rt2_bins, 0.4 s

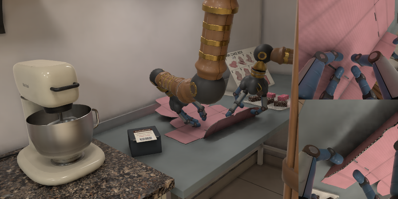R 479 -143 914, 26 8 -96, 93 26 27, 40, tips 0 -30 163, 145 0 159, 0 30 163, -146 0 157. L 546 76 895, -21 -60 -77, 48 -75 46, 34, tips 0 23 179, 29 -2 181, -1 -30 182, -24 0 179. Base. Camera -509 680 1351, 91 -31 -27, -34 -94 -8

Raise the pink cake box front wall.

0 123 122 171 138 137 123 203 128 128 128 128 128 128 128 128 128 128 128 128 127 128 152 127 115 114 199 128 128 128 118 131 124 128 140 124 128 128 128 128 128 128
